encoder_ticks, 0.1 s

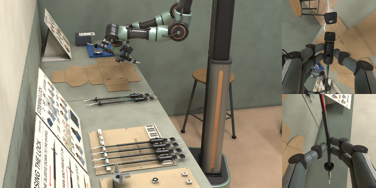R joints 3 -3 69 83 -57 -110, 524 -13 190, 48 85 -21, 0 24 97, 3, tips 0 -11 145, 12 9 147, -12 9 147. L joints 4 -3 87 40 -100 -117, 403 64 166, -16 -67 -73, 46 60 -65, 15, tips 0 16 144, 12 -16 146, -12 -17 146. Torso joints 931. Base. Camera 174 1969 804, 7 -91 -41, -100 -8 1
2083,2012,2838,2997,1395,798,3,0,-11,145,12,9,147,-12,9,147,2096,2016,3032,2499,915,714,15,0,16,144,12,-16,146,-12,-17,146,931,0,0,2048

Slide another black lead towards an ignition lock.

2074,2009,2846,2995,1396,796,0,0,-2,141,12,2,144,-12,1,144,2095,2016,3033,2500,915,714,1,0,-4,135,12,1,139,-12,2,138,931,0,0,2048
